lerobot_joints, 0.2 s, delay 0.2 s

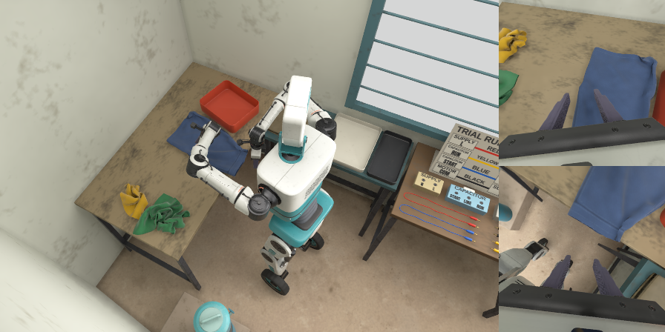R joints 82 29 -98 124 74 -86 62, 330 -79 895, 6 -1 -100, 56 -83 4, 56. L joints 98 7 -118 74 -107 66 105, 628 71 924, 47 17 -87, 48 -87 8, 60. Torso joints 403. Base. Camera -375 716 2596, 36 -38 -85, -77 -64 -4
{"right_j1.pos": 81.9, "right_j2.pos": 29.1, "right_j3.pos": -97.6, "right_j4.pos": 124.1, "right_j5.pos": 74.3, "right_j6.pos": -85.6, "right_j7.pos": 62.3, "right_grip.pos": 44, "left_j1.pos": 97.7, "left_j2.pos": 7.1, "left_j3.pos": -117.6, "left_j4.pos": 73.9, "left_j5.pos": -106.8, "left_j6.pos": 66.4, "left_j7.pos": 105.0, "left_grip.pos": 47, "t1.pos": 403.3, "forward.pos": 0.0, "left.pos": 0.0, "turn_left.pos": 0.0}

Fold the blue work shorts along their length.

{"right_j1.pos": 82.8, "right_j2.pos": 30.1, "right_j3.pos": -103.3, "right_j4.pos": 130.9, "right_j5.pos": 61.5, "right_j6.pos": -86.0, "right_j7.pos": 58.2, "right_grip.pos": 47, "left_j1.pos": 97.7, "left_j2.pos": 7.1, "left_j3.pos": -117.6, "left_j4.pos": 73.9, "left_j5.pos": -106.8, "left_j6.pos": 66.4, "left_j7.pos": 105.0, "left_grip.pos": 47, "t1.pos": 403.3, "forward.pos": 0.0, "left.pos": 0.0, "turn_left.pos": 0.0}
